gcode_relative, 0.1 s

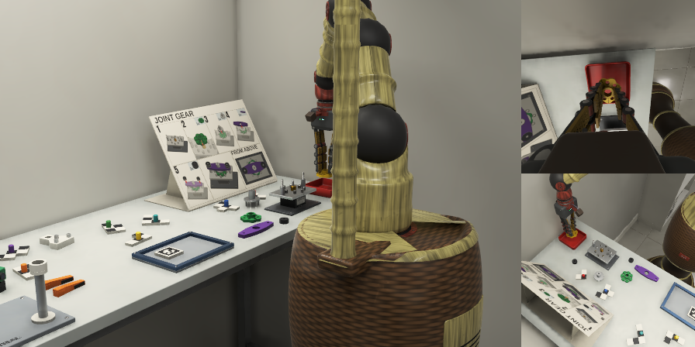R 540 -521 87, 0 1 -100, -100 -3 0, 22. Camera -708 1163 599, 65 -72 -25, -74 -67 -1

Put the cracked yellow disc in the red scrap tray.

G91 G1 X0.0 Y-0.7 Z-3.3 A0.0 B0.0 C0.0 S12.9
